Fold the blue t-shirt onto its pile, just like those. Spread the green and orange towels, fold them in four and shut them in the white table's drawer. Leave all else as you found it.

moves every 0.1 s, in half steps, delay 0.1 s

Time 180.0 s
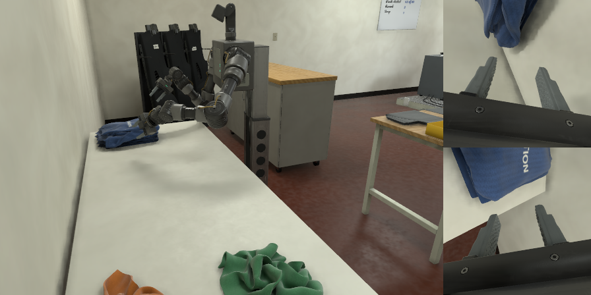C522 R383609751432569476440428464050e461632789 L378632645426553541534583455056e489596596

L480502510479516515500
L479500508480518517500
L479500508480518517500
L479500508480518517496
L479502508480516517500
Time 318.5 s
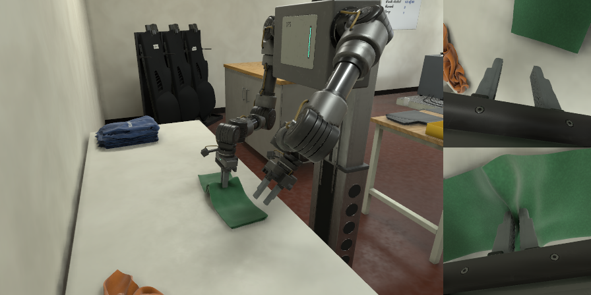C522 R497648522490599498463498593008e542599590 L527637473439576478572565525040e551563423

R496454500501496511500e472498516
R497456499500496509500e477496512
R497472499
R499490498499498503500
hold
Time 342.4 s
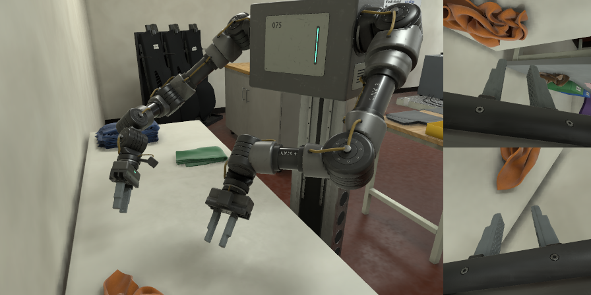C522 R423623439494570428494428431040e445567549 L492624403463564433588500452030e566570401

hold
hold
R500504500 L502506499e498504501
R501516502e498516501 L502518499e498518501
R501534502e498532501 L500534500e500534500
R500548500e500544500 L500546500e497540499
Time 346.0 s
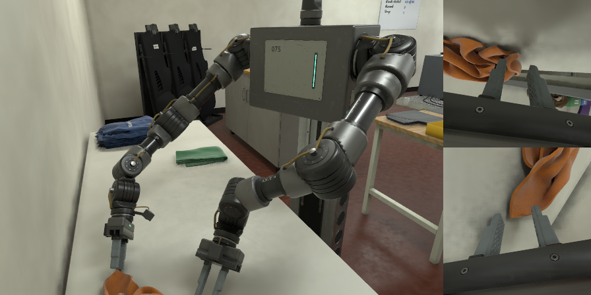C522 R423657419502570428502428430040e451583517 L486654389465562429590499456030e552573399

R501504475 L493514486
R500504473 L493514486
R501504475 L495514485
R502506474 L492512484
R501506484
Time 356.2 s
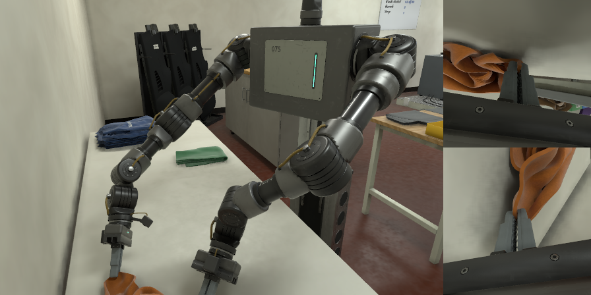C522 R423658412502570428502428430004e455579506 L483658384465562429590500456003e550572400

hold
hold
hold
R504478507498502501500 L505478509502498504500
R509456518498504501500 L510458515504498507500
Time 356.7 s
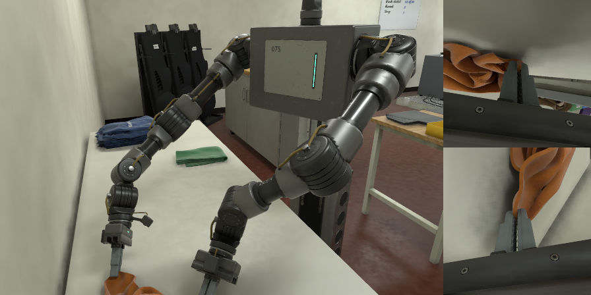C522 R424657412502570428502428430004e455579506 L483658384465562429590500456003e550572400

R510444529497504499500 L512448519505498509500
R512446528496504500500 L510448520505498509500
R513450525496506500500 L510448515507498514500
R515456521497508499500 L513452512513498520500
R516456523496510500500 L514452511515498524500
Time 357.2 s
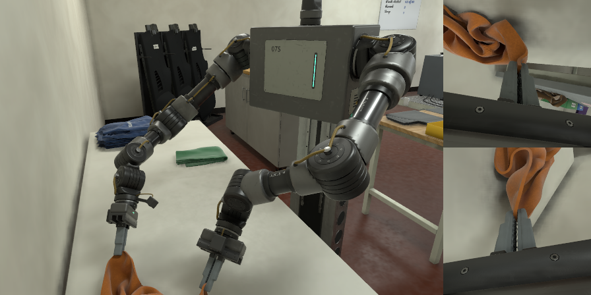C522 R426644419497568427499427432004e449584526 L486645389460562432590512458003e557570393

R516456523496510500500 L513450512515498526500
R515456526496508500500 L513450512515498524500
R515454524496508500500 L513452512515498524500
R515456524496510500500 L513454512515498524500
R516456523495510498500 L512454510517498525500
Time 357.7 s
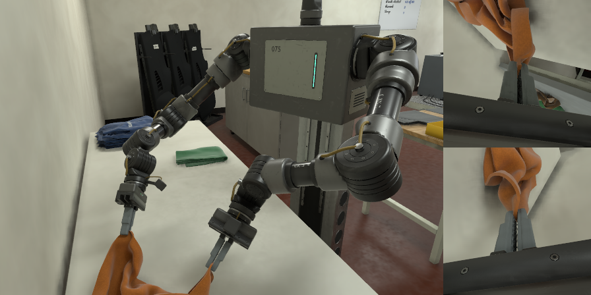C522 R430632425491565425494424435004e447586539 L490632392447560440585537463003e567565383

R518452522495510498500 L513450509519496524500
R521446519494508501500 L513446509521496523500
R523444518492510502500 L512442510523496522500
R524444517492510502500 L510442511523496524500e527456473
R524444517492510502500 L511444508523494524500e522448473
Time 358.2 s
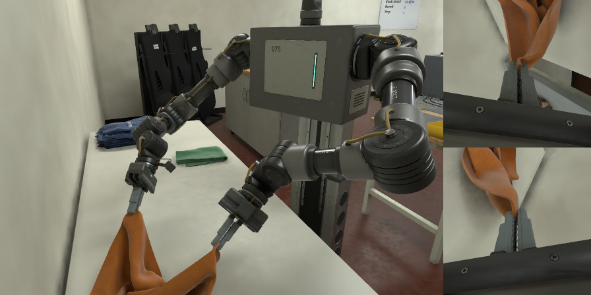C522 R436619431484561422488421440004e447586547 L493618395437558449576560475003e575556374

R522444516492508502500 L513444507523494522500e519442475
R522444516492508502500 L513446507523496522500e522438477
R520442517492510502500 L513442507522496525500e518426477
R520442517492510502500 L514442506522496525500e514428484
R518446513494508501500 L513442504520496521500e518444486
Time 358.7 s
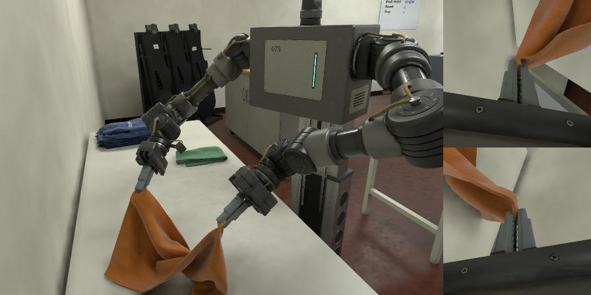C522 R441604435476555420485417447004e446586552 L496604397427553457561579492003e581541368

R511466508496506500500 L505460502514496513500e516472492
R504488503 Le508492498
hold
hold
L500500500
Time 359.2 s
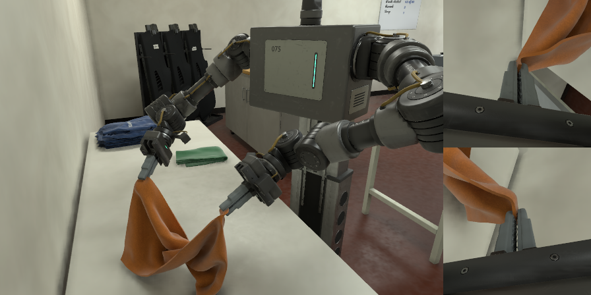C522 R443598437473553420483415450004e445584552 L498597397424550460555583499003e584534366

L502498499501500502500
hold
hold
L498500501
hold
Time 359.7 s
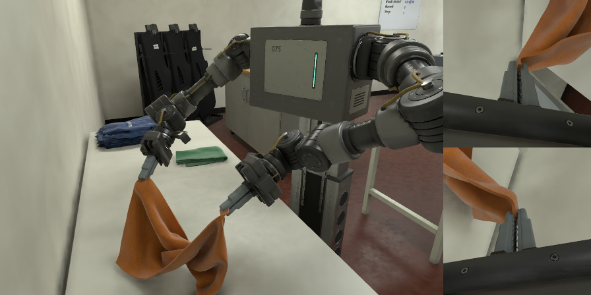C522 R443598437473553420483415450004e445584552 L498597397423550460555584500003e584534366

R500498500
hold
hold
hold
hold
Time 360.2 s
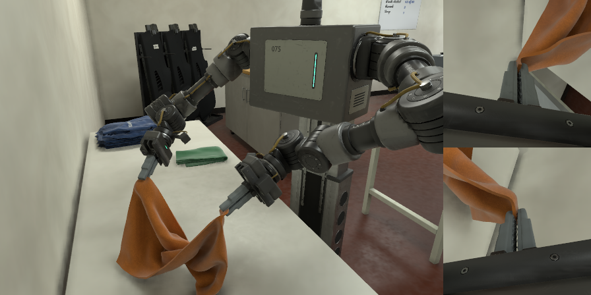C522 R443598437473553420483415450004e445584552 L498597397423550460555584500003e584534366

hold
hold
hold
hold
hold
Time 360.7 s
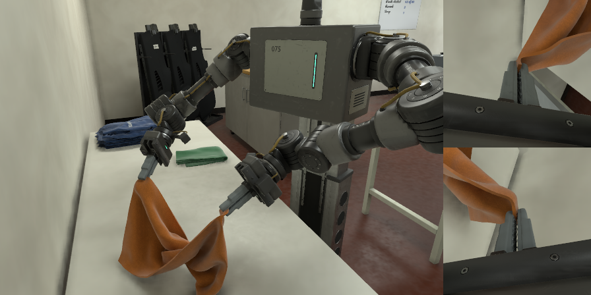C522 R443598437473553420483415450004e445584552 L498597397423550460555584500003e584534366

hold
hold
hold
hold
hold
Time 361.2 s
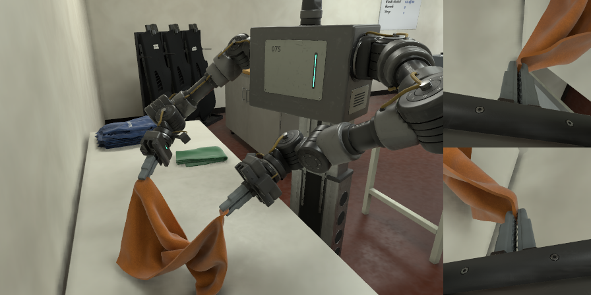C522 R443598437473553420483415450004e445584552 L498597397423550460555584500003e584534366

hold
hold
hold
hold
hold
hold
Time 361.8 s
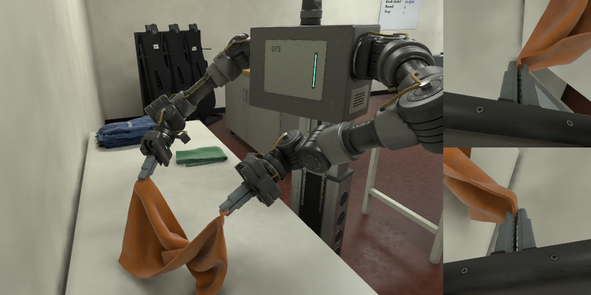C522 R443598437473553420483415450004e445584552 L498597397423550460555584500003e584534366

hold
hold
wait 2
R500494500 L500494500
R500480500e503486501 L500480500e498478501
R500464500e503468501 L500462500e498460501
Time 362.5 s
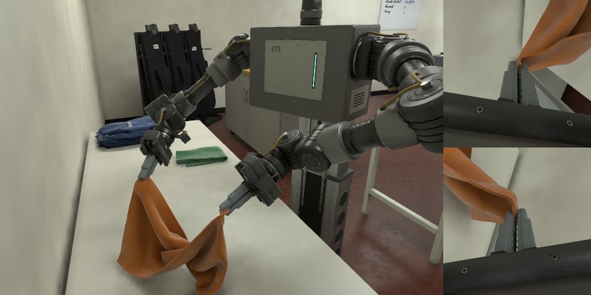C522 R443597437473553420483415450004e445584552 L498597397423550460555584500003e584534366

R501450502e500454500 L501448502e500452500
R501444502e495450498 L501444502e504450498
R501446502e496452497 L500448500e502452499
R500456500e500456500 L500456500e500458500
R499464498e505462504 L500466500e498462501
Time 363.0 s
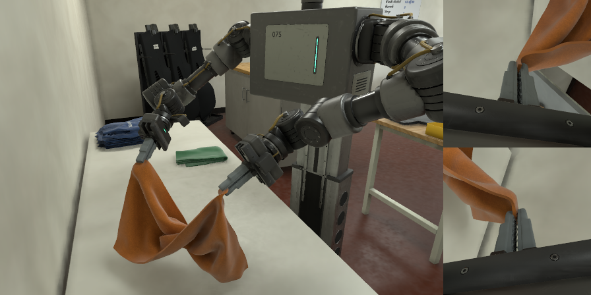C522 R443584437473553420483415450004e444573551 L498584397423550460555584500003e584522366

R500476500e508474507 L500476500e495472503
R503492501e507490505
hold
hold
hold
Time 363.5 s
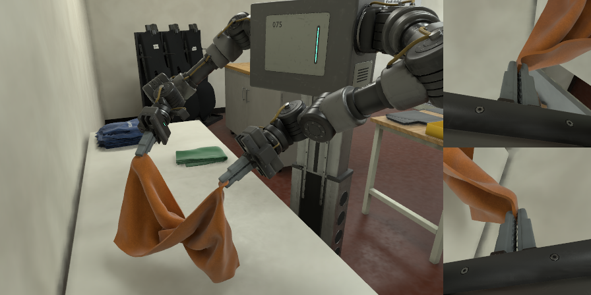C522 R443580437473553420483415450004e445567552 L498580397423550460555584500003e584516366

hold
R500498500
hold
hold
L500500500 B499500498
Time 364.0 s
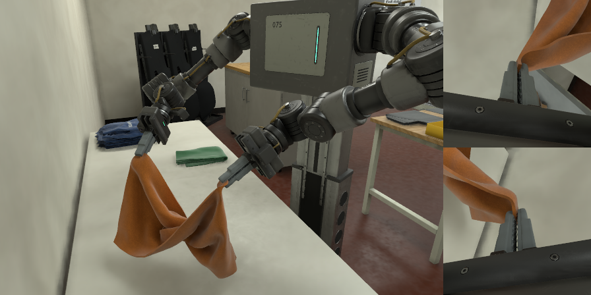C522 R443580437473553420483415450004e445567552 L498580397423550460555584500003e584516366

B494500488
B486500473
R502496508 L501496506 B478501458
L501492511 B471501446
R502496513 L501494511 B466502437
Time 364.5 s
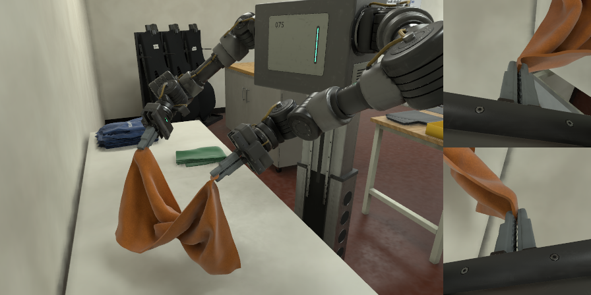C522 R441581454465553423478415451004e452567565 L491581409420550468555584495003e577516370

B464502432
B464502431
B466502435
B469502442
B474501451
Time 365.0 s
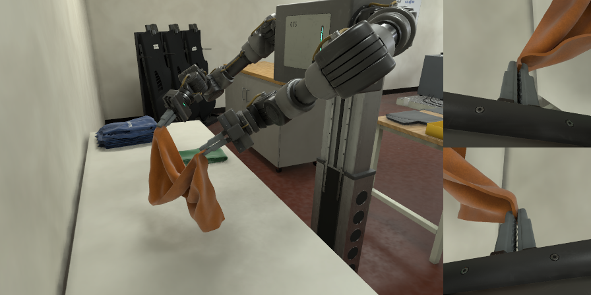C522 R445580502447553434467415458004e484567606 L483580446414550488551584481003e555517386

B481501465
R498500496 B489500480
R496502493 L496502493
R495502489
hold
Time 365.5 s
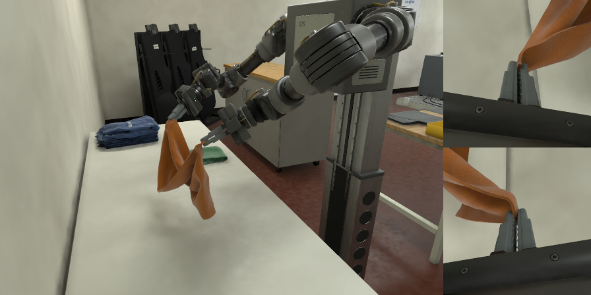C522 R450580518441553439464415462004e501567622 L483580459413550496549584477003e547517394

hold
R505498504
L502494504498500501500
hold
L499500498
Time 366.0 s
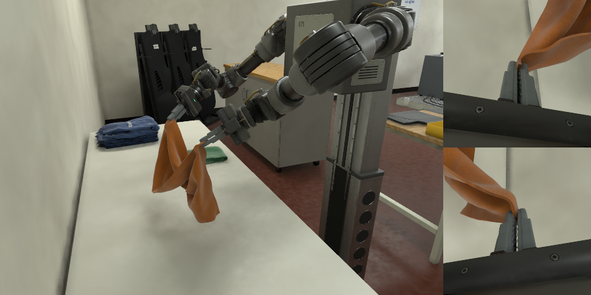C522 R450580518441553439464415462004e501567621 L483580459413550496549584476003e547516394

hold
hold
hold
hold
hold
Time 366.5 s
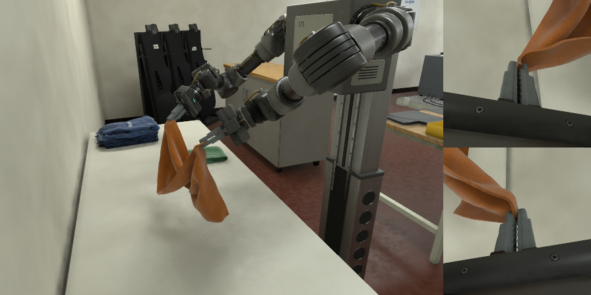C522 R450580518441553439464415461004e501567621 L482580459413550496549584476003e547516394

hold
hold
L500500500
hold
hold
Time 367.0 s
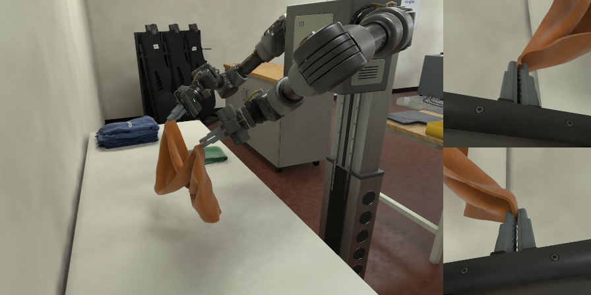C522 R450580518441553439464415461004e501567621 L482580459414550496549584476003e547516394

hold
hold
hold
hold
hold
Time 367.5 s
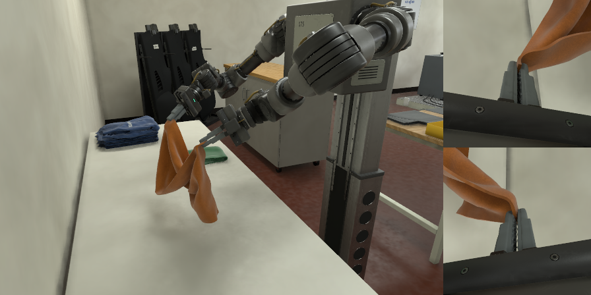C522 R450580518441553439464415461004e501567621 L482580459414550496549584476003e547517394

R496500518500504500500 L508498480504496500500e524512481
R491498536500508500500 L515498459510492502500e552526465
R487498545500508500500 L518498448513492503500e570532457
R484498544500508500500 L518498448513492503500e576532459
R484498544500510500500 L516496447512492501500e566516462
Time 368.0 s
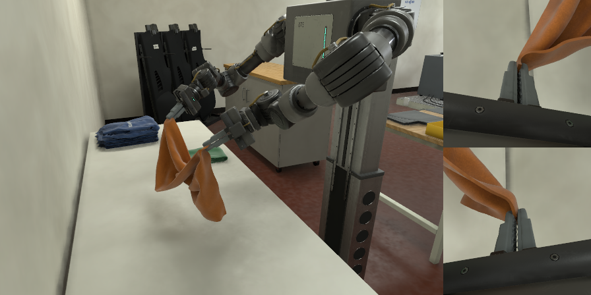C522 R448580525439553442462415463004e502566626 L486580451414550495550585485003e556521388

R487500545500510500500 L517500449512490501500e556504469
R485498546498508501500 L517502449512490501500
R484500544500508500500 L517502449513490503500
R484500544500510500500 L517502446514490502500
R485500541500510500500 L517500451512492501500
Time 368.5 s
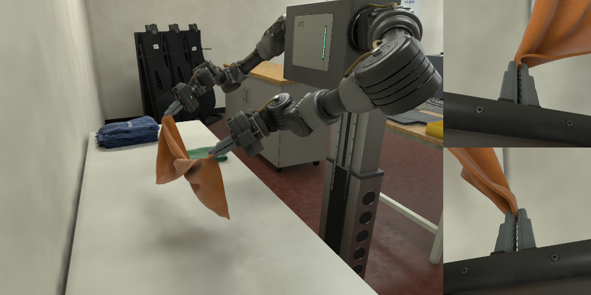C522 R444580537434553446459415466004e505563634 L490580437414550493550587498003e571523380

R491500527 L510500468507496501500
hold
L500500500502498499500
hold
L500500500
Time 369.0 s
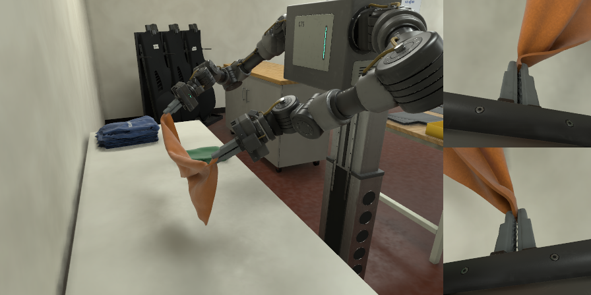C522 R442580541432553449458415467004e507562638 L492580432414550493550587504003e578521377

hold
hold
hold
hold
hold
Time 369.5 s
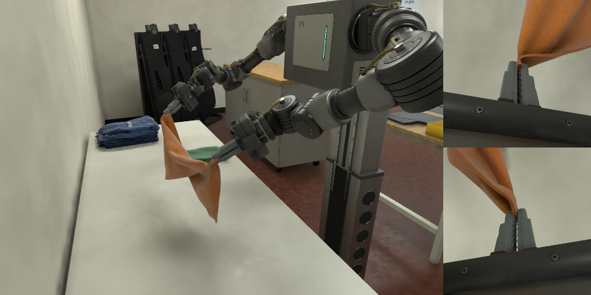C522 R442580541432553449458415467004e507562638 L492581431414550493550587504003e578521377

hold
hold
hold
hold
hold
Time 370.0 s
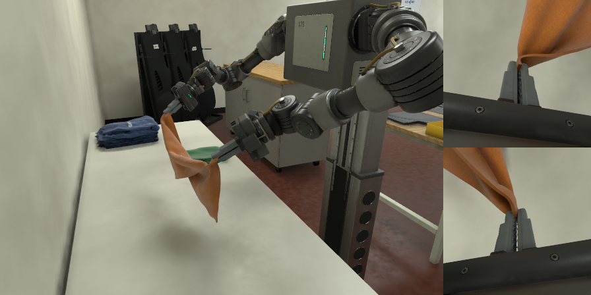C522 R442580541433553449458415467004e507562638 L492581431414550493550587504003e578521377

hold
hold
hold
hold
hold
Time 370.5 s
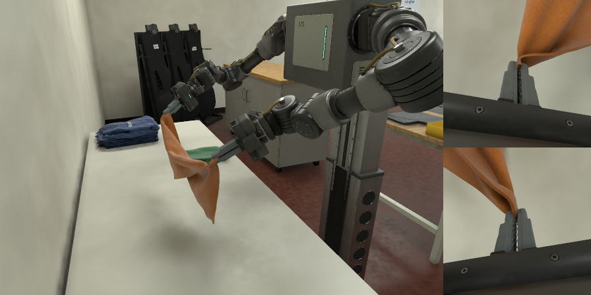C522 R442580541433553449458415467004e507562638 L492581431414550493550587504003e578521377

hold
hold
hold
hold
hold
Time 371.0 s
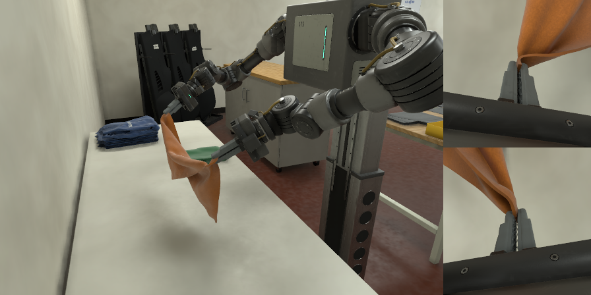C522 R442580541433553449458415467004e507562638 L492581431414550493550587504003e578521377

hold
hold
hold
hold
hold
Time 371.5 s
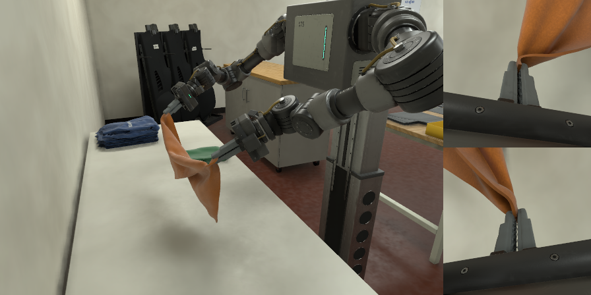C522 R442580541433553449458415467004e507562638 L492581431414550493550587504003e578521377

hold
hold
hold
hold
hold
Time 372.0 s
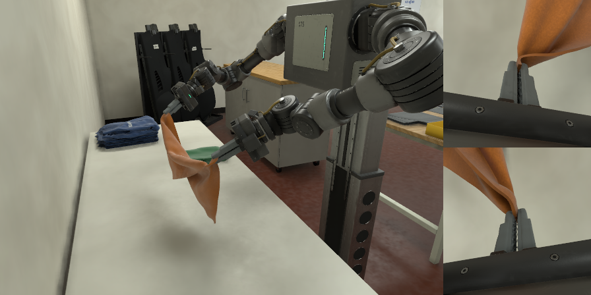C522 R442580541433553449458415467004e507562638 L492581431414550493550587504003e578521377

hold
hold
hold
R503512501499500498500 L501520502499500498500
R504526503501498497500 L501540502500500496500
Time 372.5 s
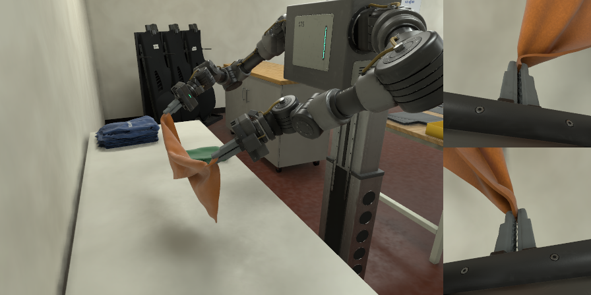C522 R442580541433553449458415467004e507562638 L492581431414550493550587504003e578521377

R504532503501496497500 L504550503501500493500
R503530501501496497500 L506552504501500493500e499532507
R505530502501498497500 L508550503501500493500
R505528502504498498500 L504548500502500495500
R504520503502498499500 L490544494502502495500
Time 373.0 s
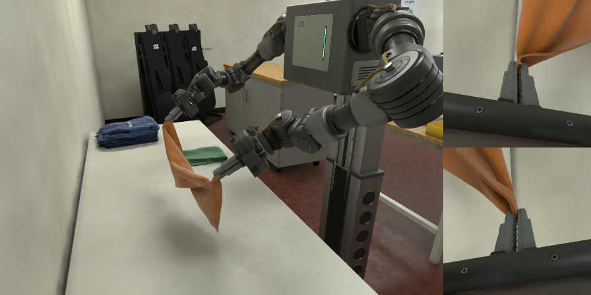C522 R443589541435555447457417465004e510565639 L493594432417555493555583504003e577528379

R503514501 L475542490499502494500
R501510502500498500500 L467536488499504494500
R501510502 L464536487501504493500
R504508503 L467536488501504493500
R505508502500498500500 L468536490501504493500
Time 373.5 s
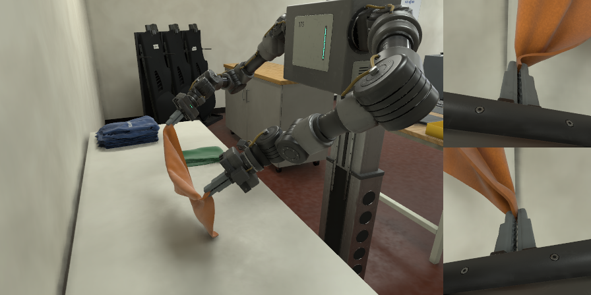C522 R443592542436556447457417464004e512566639 L485605429420559496559581503003e572530381

R504508500 L467536488499504494500e471500515
R503510501 L468538490500504496500e470500515
R501510502499498498500 L468538490502504495500e472506516
R501510502 L467538488501506493500
R501506502500498500500 L463538490499506494500
